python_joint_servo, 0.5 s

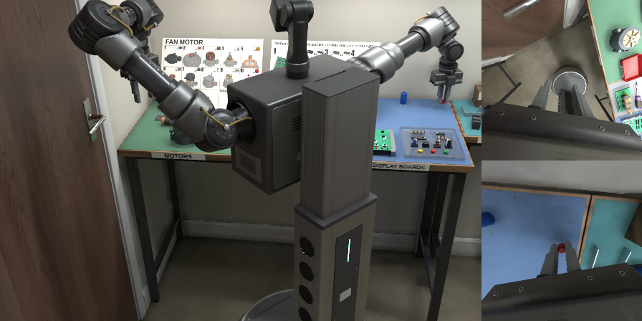R joints 13 106 -61 59 -54 37 89, 155 -858 37, 0 0 -100, -47 -88 0, 15. L joints 150 35 -125 117 -73 44 -10, 428 279 303, 0 0 -100, 13 -99 0, 39. Torso joints 655. Base. Camera -976 905 962, 71 -49 -51, -59 -81 -4
right.servo_j([0.231, 1.851, -1.073, 1.032, -0.939, 0.638, 1.549])
right.gripper.move(0.015)
left.servo_j([2.622, 0.614, -2.179, 2.035, -1.281, 0.765, -0.173])
left.gripper.move(0.039)
torso.move(0.655)
base.move(0.000, 0.000, 0.000)

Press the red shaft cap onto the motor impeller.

right.servo_j([0.492, 2.081, -1.133, 1.663, -0.955, 0.393, 1.808])
right.gripper.move(0.007)
left.servo_j([2.623, 0.615, -2.179, 2.035, -1.282, 0.766, -0.174])
